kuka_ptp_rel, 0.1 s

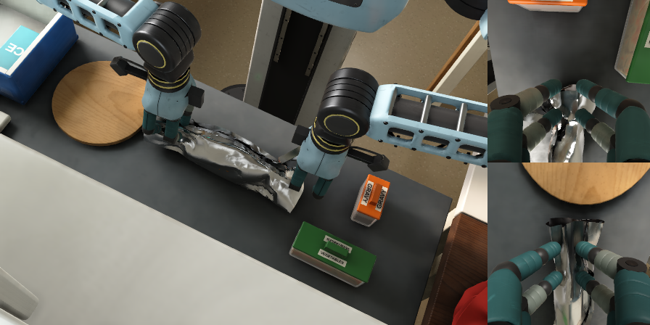R joints 68 43 -79 128 -105 97 78, 344 -103 71, 0 0 -100, -100 -8 0, 14, tips 19 -16 131, 19 15 131, -19 15 131, -19 -15 131. L joints 96 52 -106 136 -96 79 89, 323 141 72, 0 0 -100, 100 8 0, 14, tips 18 15 131, 19 -15 131, -19 -15 131, -19 15 131. Torso joints 655. Base. Camera 721 120 834, -43 -10 -90, -42 90 11

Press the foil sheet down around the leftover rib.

R: PTP_REL {A1 0.39, A2 0.32, A3 0.21, A4 -0.19, A5 0.51, A6 0.05, A7 -0.47}
R: GRIP(15.0)
L: PTP_REL {A1 0.36, A2 -0.39, A3 0.26, A4 -0.38, A5 0.63, A6 0.13, A7 -0.08}
